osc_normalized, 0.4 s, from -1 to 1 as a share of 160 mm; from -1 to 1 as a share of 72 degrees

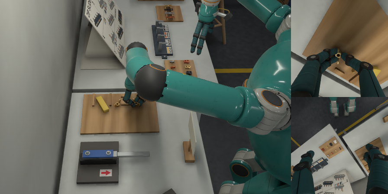R 368 -53 242, 0 0 -100, 0 100 0, 126, tips 0 -75 146, 12 74 147, -12 74 147. L 529 157 24, 0 0 -100, 39 92 0, 5, tips 0 12 145, 12 -11 146, -12 -11 146. Camera 79 996 971, 32 -65 -69, -88 -47 3

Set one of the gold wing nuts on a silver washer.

[0.000, 0.000, 0.000, 0.000, 0.000, 0.000, -1.00, 0.000, 0.000, 0.000, 0.000, 0.000, 0.000, 0.000, 0.000, 0.000, -0.005, 0.001, 0.088, 0.000, 0.000, 0.000, 1.00, 0.000, 0.000, 0.000, 0.000, 0.000, 0.000, 0.000, 0.000, 0.000]
